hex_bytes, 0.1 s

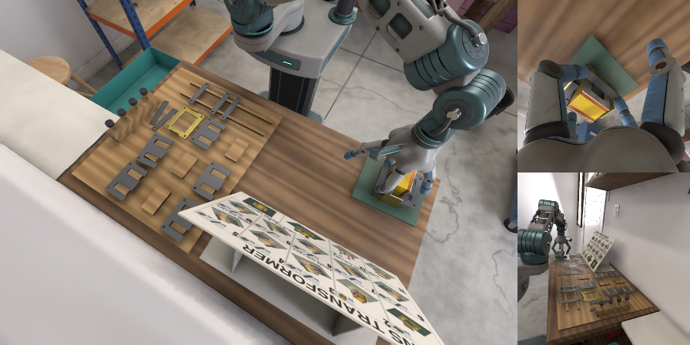R 323 553 260, 0 100 0, 48 0 88, 72, tips 0 -48 157, 97 0 156, 0 43 157, -98 0 156. Base. Camera 617, 1 91 42, 100 -1 0

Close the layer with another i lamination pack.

7EF80381C800800800A488007ED80780080080080081A80D800800800800800800
